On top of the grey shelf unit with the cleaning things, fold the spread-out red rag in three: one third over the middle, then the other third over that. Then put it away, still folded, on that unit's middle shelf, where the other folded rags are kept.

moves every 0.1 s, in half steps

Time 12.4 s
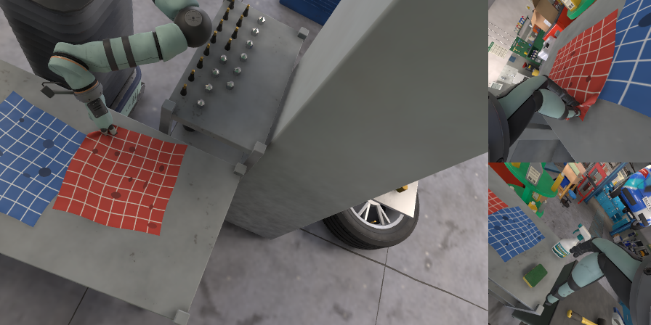C564 R386640390501600501465501406081t513490603i518589604m503590605e329586449 L469717349511599502437505578000t512471606i518460605m503459607e516659397

L495482498504500505500t502482494i498510496m501507496
L500472494506498511500
L507466489507494519500
L516464486505490526500t502486496i501508497m500505498
L526466485504490530500t502489497i502506498m500504498
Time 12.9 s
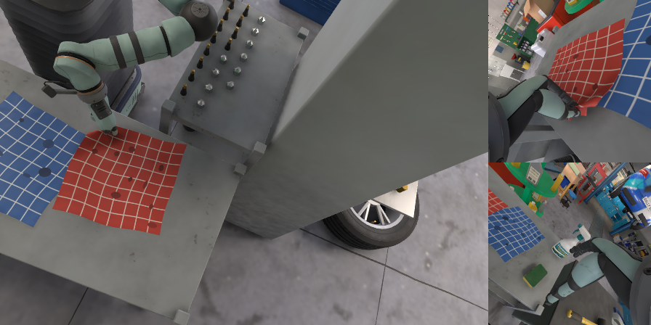C564 R386640390501600501465501406081t513490603i518589604m503590605e329586449 L470711346496600507434492575000t511471606i516460605m504460606e520653399

L530470483505490532500
L530474483505488532500
L531480485505488532500
L533486484503490533500
L532498483503490533500
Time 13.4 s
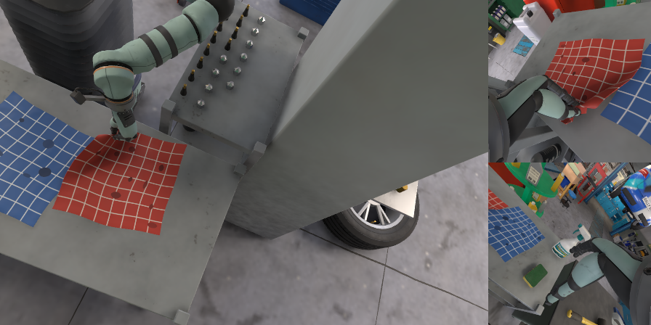C564 R386640390501600501465501406081t513490603i518589604m503590605e329586449 L478705341465593510433468567000t512471606i519460605m503461606e527645408

L531510485501488534500
L531518485500488532500
L533524484500488532500
L535534484500490532500
L535536484499490528500
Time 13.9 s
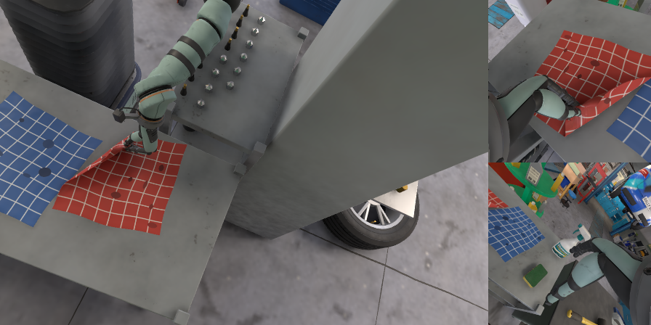C564 R386640390501600501465501406081t513490603i518589604m503590605e329586449 L486711335437578506440447560000t512471606i519460605m503461606e531646413

L522522490499494515500
hold
hold
hold
hold
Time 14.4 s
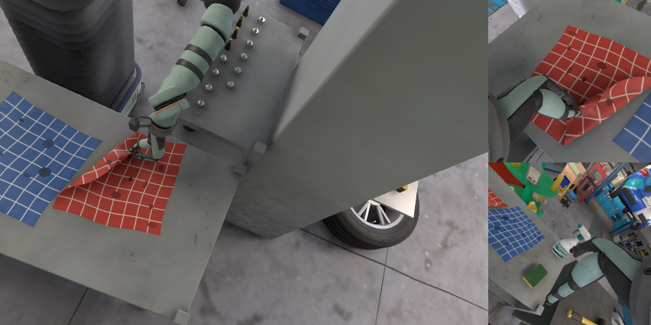C564 R386640390501600501465501406081t513490603i518589604m503590605e328586449 L489714334432573504442443558000t512471606i519460605m503461606e531648414

hold
hold
L499498503
hold
hold
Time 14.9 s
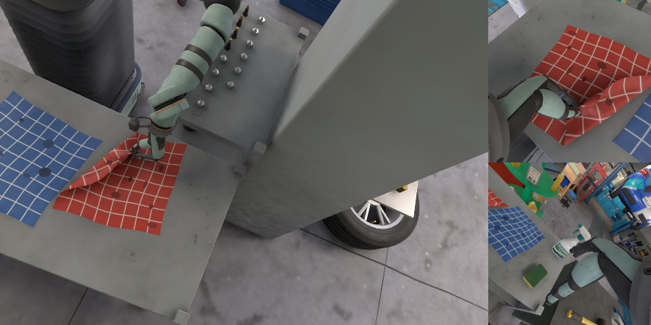C564 R386640390501600501465501406081t513490603i518589604m503590605e329586449 L489714334432573504442443558000t512471606i519460605m503461606e531648414

hold
hold
hold
L489496510
L479496518
L476496521
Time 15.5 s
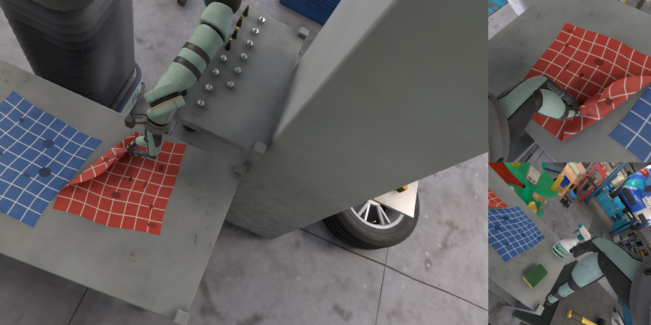C564 R386640390501600501465501406081t513490603i518589604m503590605e329586449 L486714336432573504442443558000t512471606i519460605m503461606e531647414

L477496519
L485496512
hold
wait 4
Lm500502499
Lt501495498i499499500m500496500
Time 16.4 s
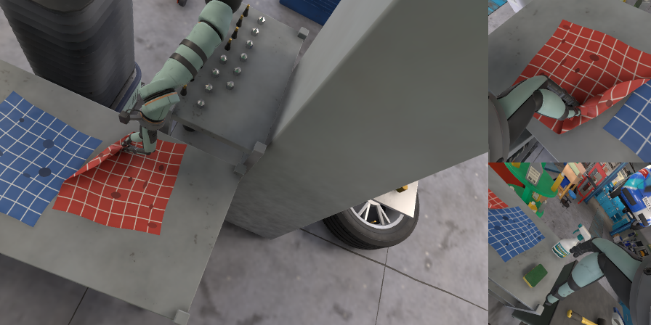C564 R386640390501600501465501406081t513490603i518589604m503590605e329586449 L484714337432573504442443558000t512471606i519460605m503461606e531647414

Lt500505499i500487502m500487501
Lt500512499i500482501m500480500
Lt501514499i500478500m500484500
Lt500510500m500488499
Lt500504500i499492499
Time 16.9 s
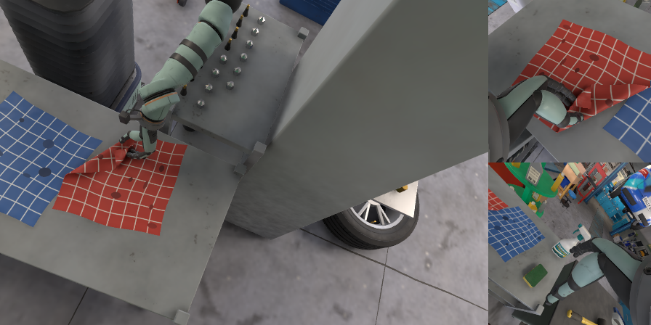C564 R386640390501600501465501406081t513490603i518589604m503590605e329586449 L484714337432573504442443558029t513483604i518440606m503443605e531647414

Lm500494500
Lm500494500
hold
Lm500494501
L501498502
L501496502m500494502
L504496501
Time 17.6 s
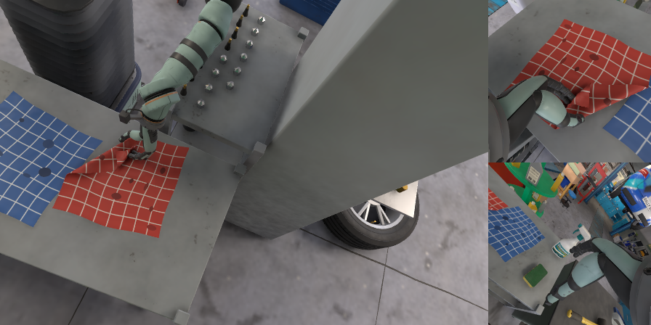C564 R386640390501600501465501406081t513490603i518589604m503590605e329586449 L484714337432573504442443558033t513484605i517438605m504438605e531646414

L509494501
L516492499
L524488496
L528476495499498490500
L528464495498498477500m500502500
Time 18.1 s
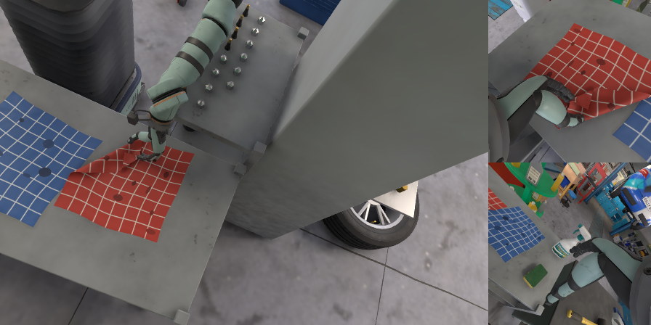C564 R386640390500600501465501406081t513490603i518589604m503590605e329586449 L490710336436577503438447558035t513484605i517438605m504433606e532644415

L522450497502500470500m500504499
L512444498501504466500
L495460491497514472500
L479482482493524479500
L471492478490530484500
